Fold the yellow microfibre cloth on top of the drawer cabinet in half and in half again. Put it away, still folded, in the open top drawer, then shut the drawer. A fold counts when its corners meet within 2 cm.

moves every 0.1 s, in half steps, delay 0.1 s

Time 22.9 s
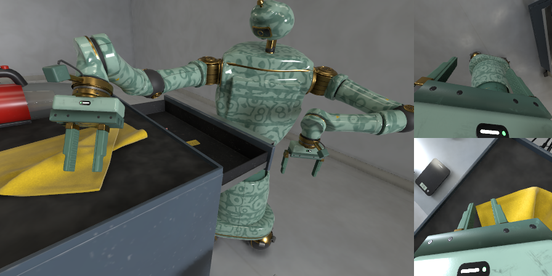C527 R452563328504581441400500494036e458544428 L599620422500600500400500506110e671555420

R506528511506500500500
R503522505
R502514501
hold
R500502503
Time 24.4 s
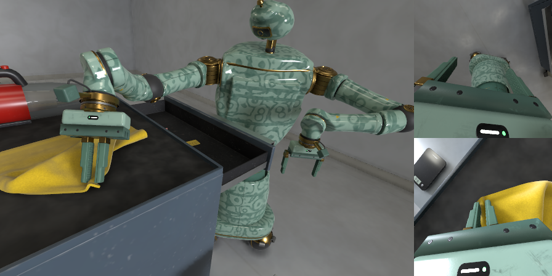C527 R454569330504583444400500493012e457548429 L599620422500600500400500506110e671555420

R499502502500500500497
hold
R497498500500500500497
R489484504498508499500
R476468506494516498500
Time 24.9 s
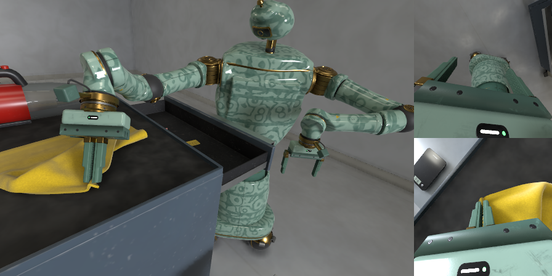C527 R453569330504583444400500493004e457548429 L599620422500600500400500506110e671555420

R461450508490524496500
R448442511487528497500
R438442513487530497500
R432450515489530498500
R423458515489532498500
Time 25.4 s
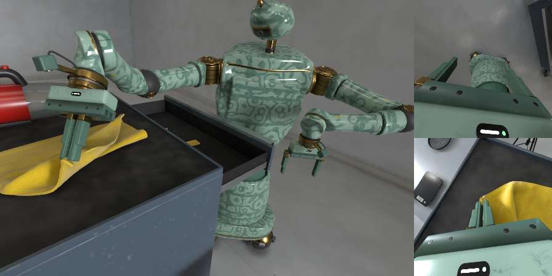C527 R443558332494578437401503514004e453545433 L599620422500600500400500506110e671555420

R420468515487532497500
R416480514487532497500
R417492516486532498500
R417504516486532498500e480502523
R422516517487532497500
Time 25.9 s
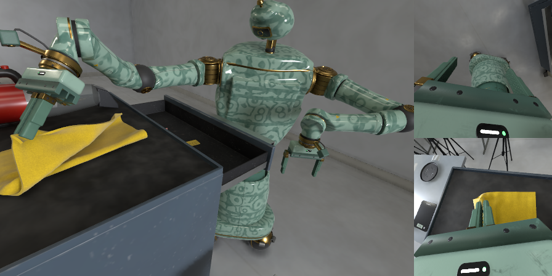C527 R421551336477571433409509541004e448543437 L599620422500600500400500506110e671555420

R429528515487532497500
R440538511489530498500
R452538509490524499500
R467532508493516499500
R482518505
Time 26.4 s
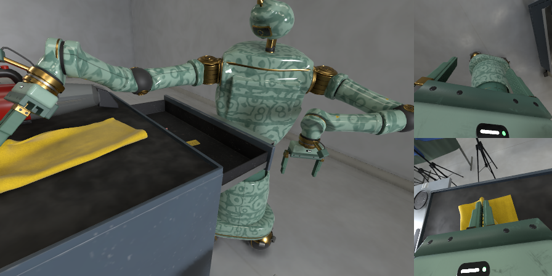C527 R404559339461564434423516562004e445546441 L599620422500600500400500506110e671555420

R493506502500504500500
R499498502
hold
hold
hold
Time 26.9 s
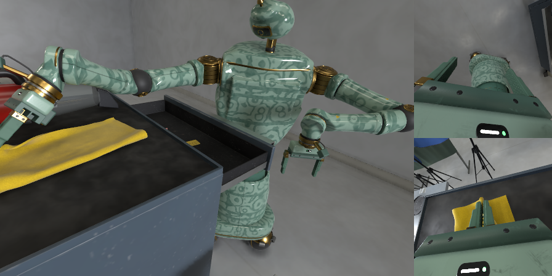C527 R401561340459564435425517564004e444547442 L599620422500600500400500506110e671555420

R490500505
R481502510
R478508510
R481516510
R489522506
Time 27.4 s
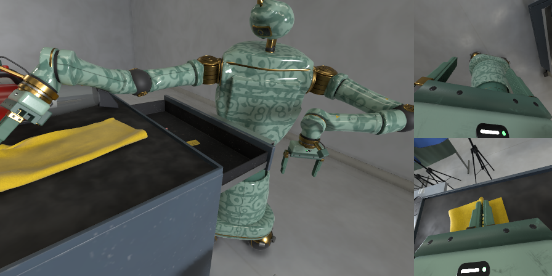C527 R398562341459564435425517564004e444547442 L599620422500600500400500506110e671555420

R496524505
R500516503
R499504502
hold
hold
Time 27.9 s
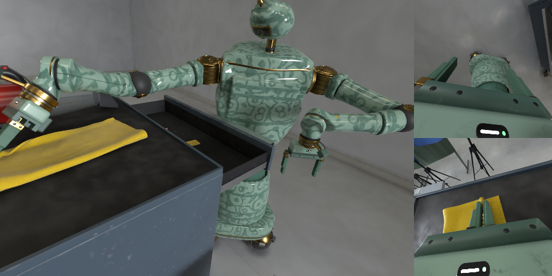C527 R397567342459564435425517564004e443549444 L599620422500600500400500506110e671555420

R502498501500500500536
hold
hold
hold
R502496501
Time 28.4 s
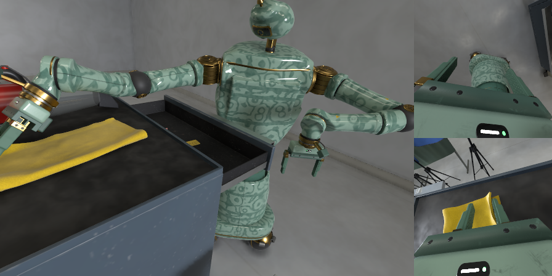C527 R397567342459564435425517564040e443549444 L599620422500600500400500506110e671555420

R505486507
R509474514
R517462520498506496500
R523460523498514490500
R530468526497528479500
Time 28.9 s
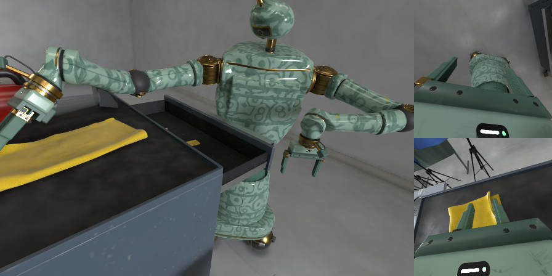C527 R399561345458564436428519566040e442549446 L599620422500600500400500506110e671555420

R537478527496542468500
R542486528497552460500
R543492527496558456500
R544494528495560454500
R546494529497560455500
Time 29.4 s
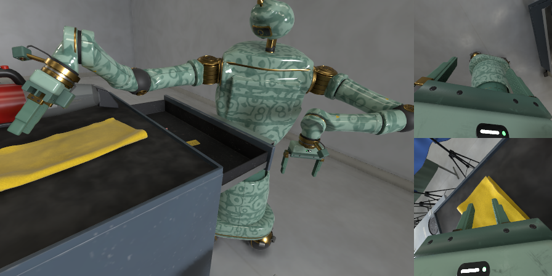C527 R409557352456575451470539587040e443547444 L599620422500600500400500506110e671555420

R549492529497562455500e520480475
R550492528495562454500
R549492526495560454500
R547494525497556455500
R541494523497550460500
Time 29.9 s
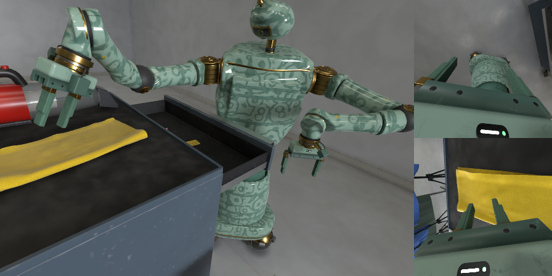C527 R421555359468589469536542583040e447543438 L599620422500600500400500506110e671555420

R535494517499540470500
R521496510500522482500
R507498504501508493500
hold
hold
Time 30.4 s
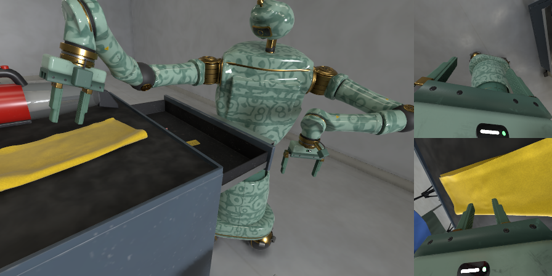C527 R427554361478594474561534571040e449541436 L599620422500600500400500506110e671555420

R500516503504500495540
R500532506511498491540
R499544507513498488540
R499544507513498488500
R499538504511498491500
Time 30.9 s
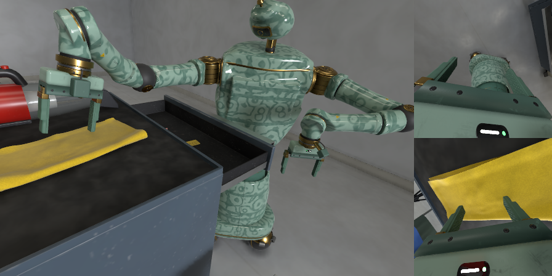C527 R427561362485597481563524574088e449541436 L599620422500600500400500506110e671555420

R500526503
R500518503
R499512502
R500506500
hold
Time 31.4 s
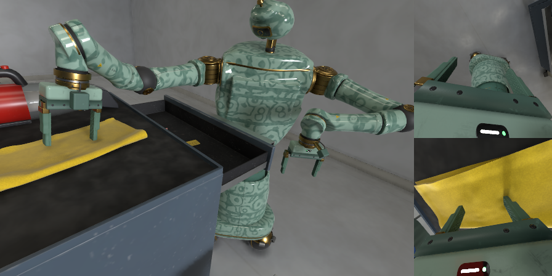C527 R427567363487598485563520575088e450544435 L599620422500600500400500506110e671555420

hold
R505504507503500497500
R511506515507500495500
R517508520509500492500
R520508523512500489500
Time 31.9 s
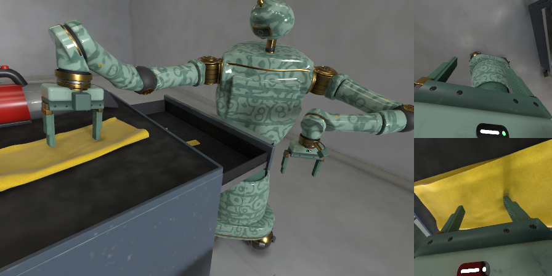C527 R428568365490599488563516576087e450544435 L599620422500600500400500506110e671555420

R520510526512500489500
R519510524514500491500e491490513
R517508523511500491500e488488511
R513508519509500492500e491492511
R509506511
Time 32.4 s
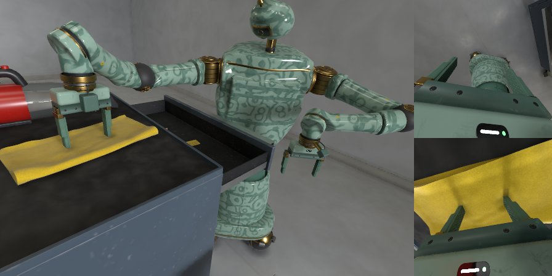C527 R433569370499600498564502577087e448542437 L599620422500600500400500506110e671555420

hold
hold
hold
R500504503500502500490
R500504503500502500490
R499504502501500498490
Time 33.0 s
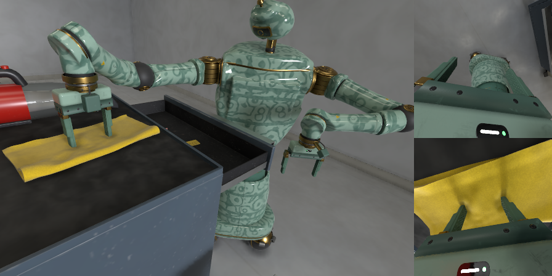C527 R434570371500600500564500577078e447541438 L599620422500600500400500506110e671555420

R500504500501500498490
R500504500500500500490
R500504500500500500490
R499504502500500500490
R499504502500500500490
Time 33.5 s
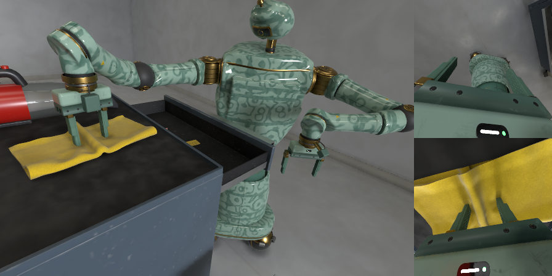C527 R434570371500600500564500576048e448541437 L599620422500600500400500506110e671555420

R499504502500500500490
R499504502500500500490
R499504502500500500490
R499504502500500500490
R500504500500500500490
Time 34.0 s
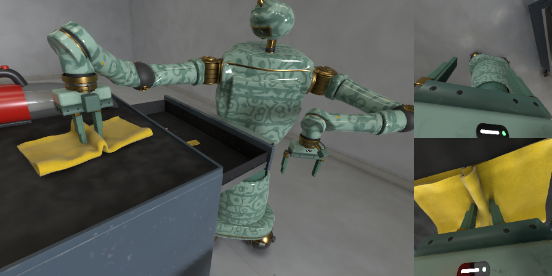C527 R434570371500600500564500577029e447541438 L599620422500600500400500506110e671555420

R500504500502500501490
R500504500502500501490
R499504502500500500490
R499504502500500500494
R499504502500500500494
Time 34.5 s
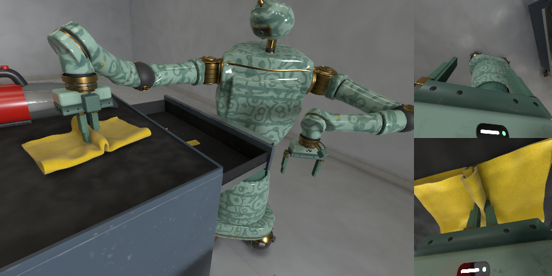C527 R434570371500600500564500577009e448541437 L599620422500600500400500506110e671555420

R500504500500500500495
R500504500500500500495
R500496500500502500495
R502482501497502503500 L500500500
R500466503493500505500e487472512
R500448503492500506500e488460516
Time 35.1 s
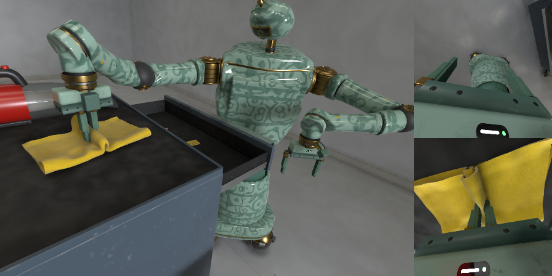C527 R434568371499600499565501576009e447540438 L599620422500600500400500506110e671555420

R499438502488500508500e488458516
R501436498485500511500e490468515
R500436494483500514500e491474513
R498434490479500518500e492480512
R499432486476500521500e495486509
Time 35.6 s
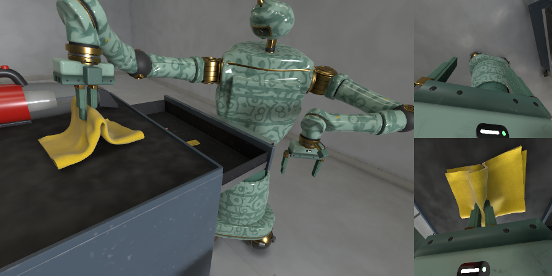C527 R434553370491599489564515576009e445531442 L599620422500600500400500506110e671555420

R497434482473500522500e497494503
R495442472473500522500e503498497
R493450457473500522500
R494460452476500521500
R494472455480500517500
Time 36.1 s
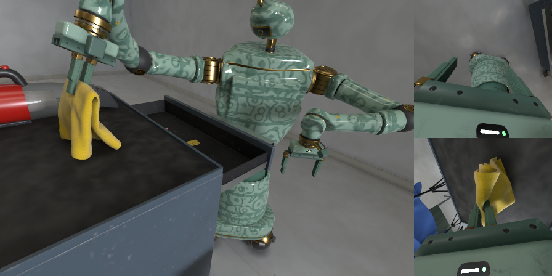C527 R433537363473590467558543569009e445529441 L599620422500600500400500506110e671555420

R495480469487500512500
R498490487492500506500
hold
hold
hold
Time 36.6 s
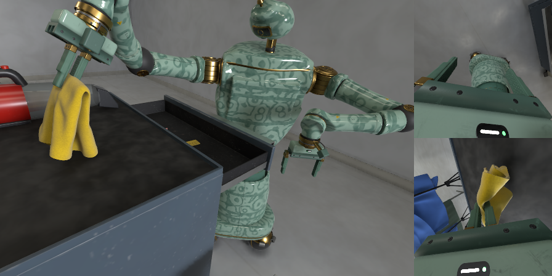C527 R432533357465584458554554564009e447529439 L599620422500600500400500506110e671555420

hold
hold
hold
hold
hold
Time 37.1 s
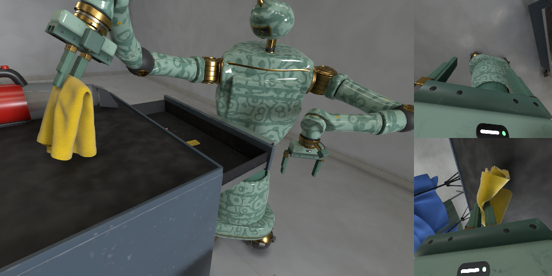C527 R432533357465584458554554564009e447529439 L599620422500600500400500506110e671555420

hold
hold
hold
hold
hold
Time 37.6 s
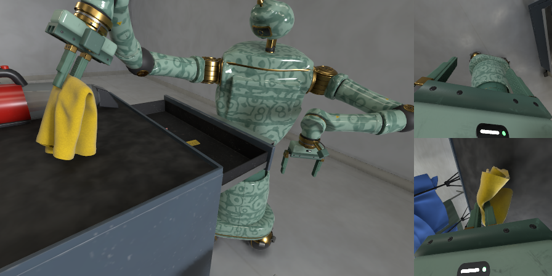C527 R432533357465584458554554564009e447529439 L599620422500600500400500506110e671555420

hold
hold
hold
hold
hold
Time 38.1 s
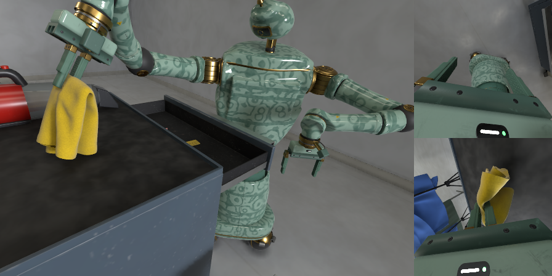C527 R432533357465584458554554564009e447529439 L599620422500600500400500506110e671555420

hold
hold
hold
hold
hold
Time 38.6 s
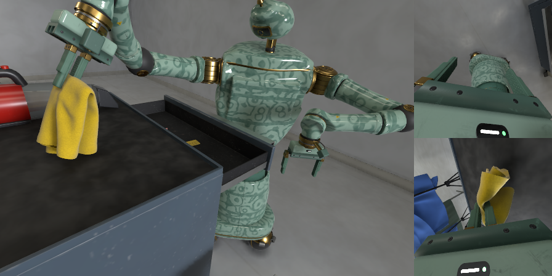C527 R432533357465584458554554564009e447529439 L599620422500600500400500506110e671555420

hold
hold
hold
hold
hold
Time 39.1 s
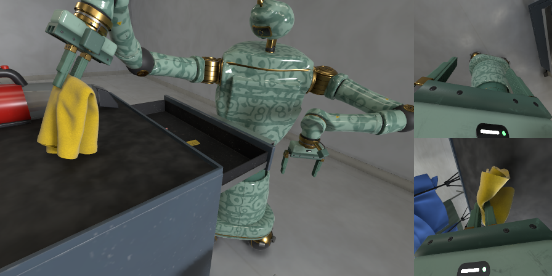C527 R432533357465584458554554564009e447529439 L599620422500600500400500506110e671555420

hold
hold
hold
hold
hold
hold
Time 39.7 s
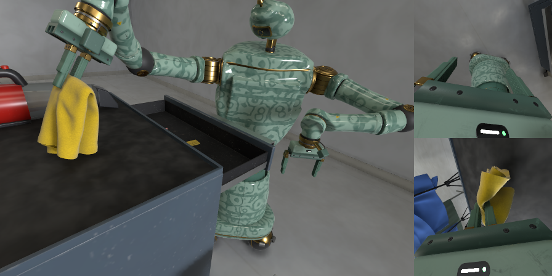C527 R432533357465584458554554564009e447529439 L599620422500600500400500506110e671555420

hold
hold
R508508509496500505500
R517520520491502508500
R523532531489502509500
R528538538488500511500
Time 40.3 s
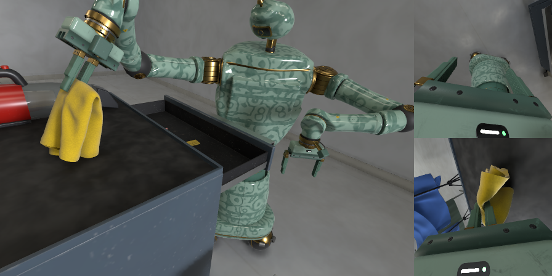C527 R434536359462581455552559561009e445532442 L599620422500600500400500506110e671555420

R531542540487498512500
R534542540486500509500
R534542540486500509500
R534542540488500511500
R531544540488500511500
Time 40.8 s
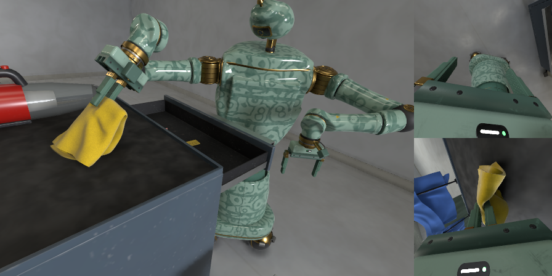C527 R442546368455571446546570554009e436540455 L599620422500600500400500506110e671555420

R532544539489500509500
R532542539489500509500
R534542540489500509500
R534540543491500508500
R534536543493500508500
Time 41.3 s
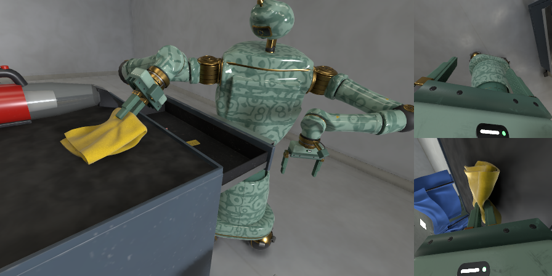C527 R451559380449560438539580546009e432544464 L599620422500600500400500506110e671555420

R529530536495500506500
R523524528
R514512517499500502500
hold
hold
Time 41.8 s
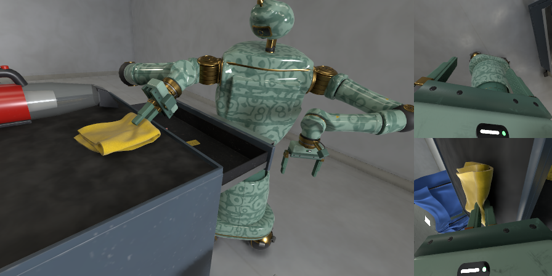C527 R457565387447556436536583543009e431546467 L599620422500600500400500506110e671555420

hold
R505498507
R512498513500500500500
R518498521501500498500
R519500524503500497500
R517500523
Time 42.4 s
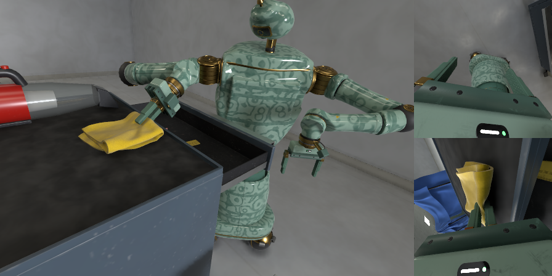C527 R460565389448557437537582544009e431545467 L599620422500600500400500506110e671555420

R514498517503502500500
hold
R503498503
hold
hold
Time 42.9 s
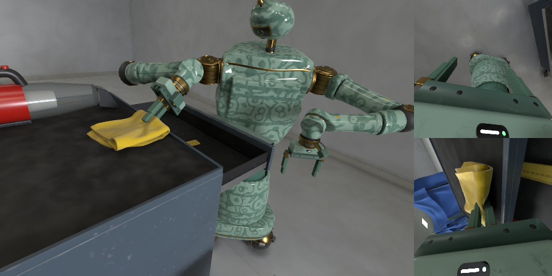C527 R463565393448559438538581545009e431545466 L599620422500600500400500506110e671555420

R499496502 L500496500
R500486503e500488506 L500486500e499478502
R500472503e502478507 L500474503e499458504
R502460504497500500500e503468508 L500462503e498446509
R502454504e503464508 L500454503e498442511
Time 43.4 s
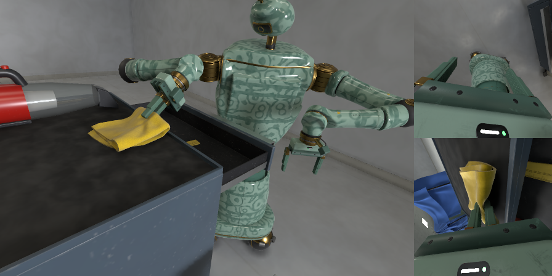C527 R462562393448559438538581545009e431542466 L599617422500600500400500506110e670551421

R502442501e505458507 L500444500e498434511
R500442503e506458505 L500442500497500500500e498434511
R500450503e505460507 L500452500e498442511
R500454500e505460507 L500456500500500500500e499446513
R500456500e505460507 L502456501e499450513
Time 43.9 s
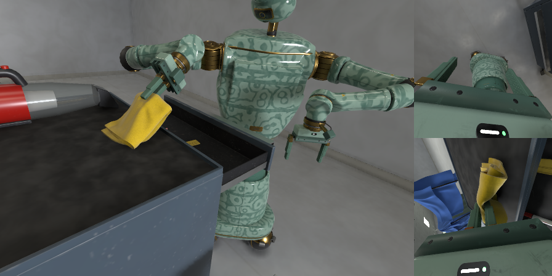C527 R463547394448559438538581544009e433532468 L599603422500600499400500506110e670534424

R502460501e505464507 L500460503e498454511
R502458501e505464507 L500460500e498452511
R500456500e505462507 L500458500e498450511
R500456500e505460507 L502456501e498450511
R500454500e505460507 L500454503e498448511
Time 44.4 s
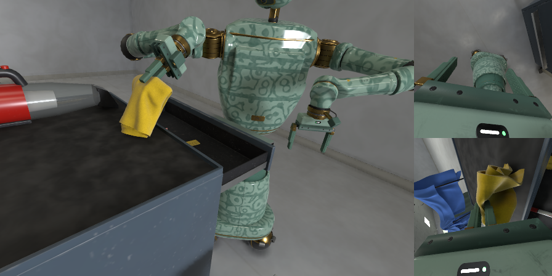C527 R463536393448559438538581545009e434521469 L599592422500600499400500506110e669521427

R502454501e505460507 L499454502e496448510
R502454501e505458507 L500454500e496448510
R500454500e505458504 L500454500e496448510
R500456500e505462504 L502456501e498448509
R500464500e505468504 L502464501e496454507
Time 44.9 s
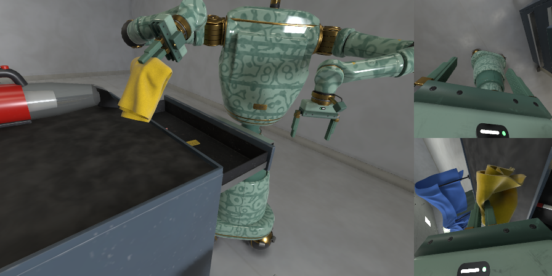C527 R463524393448559438538581544009e435510471 L599580422500600499400500506110e668507430

R500472500e505470507 L500472500e496462507
R500484500 L500486500502500501500e498476506
R500496500
hold
hold
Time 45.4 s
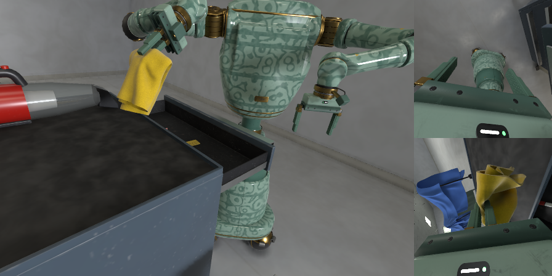C527 R463520393448559438538581544009e436505472 L599575422500600500400500506110e668499431

R500494503500500500500
hold
hold
R500498500
hold
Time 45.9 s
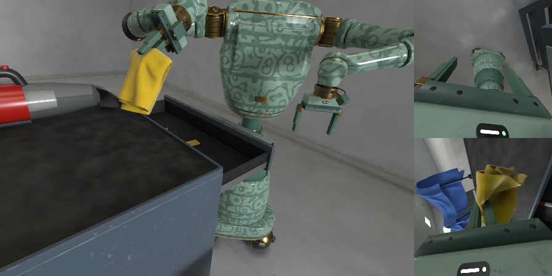C527 R463520393448559438538581545009e436504472 L599575422500600500400500506110e668499431

hold
hold
hold
hold
hold
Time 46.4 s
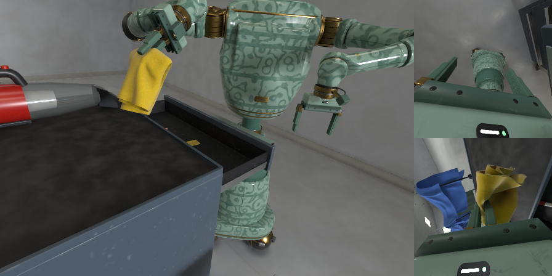C527 R463520393448559438538581545009e436504472 L599575422500600500400500506110e668499431

hold
hold
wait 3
R501498498500500500500
R502500491501508490500
R503504484501516477500
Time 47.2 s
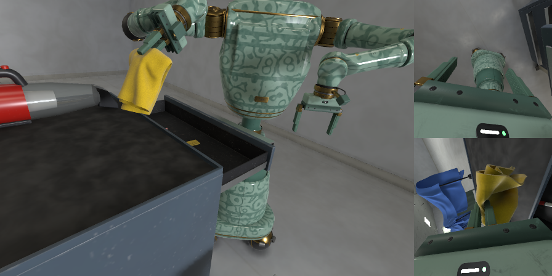C527 R463520393448560439539580545009e436504472 L599575422500600500400500506110e668499431

R507506477501524466500
R509504471501530459500
R509504468501532456500
R509506468501532453500
R511506470501532453500
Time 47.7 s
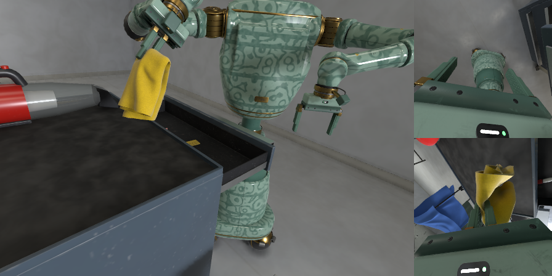C527 R464522385458577452573560532009e441503463 L599575422500600500400500506110e668499431

R512504468503532454500
R513504466501532456500
R513502466501532456500
R512504468501532456500
R514504469501534459500
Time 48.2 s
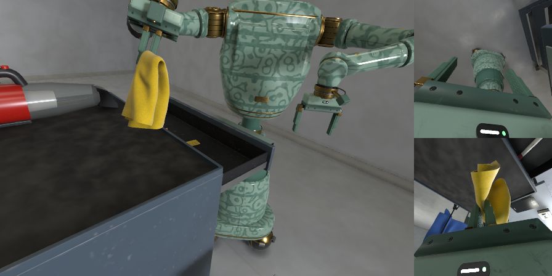C527 R468523376480591464597524507009e446501456 L599575422500600500400500506110e668499431

R512506471503538463500
R512510471505542464500
R512512471506544466500
R514510472506544466500
R512508471505544467500
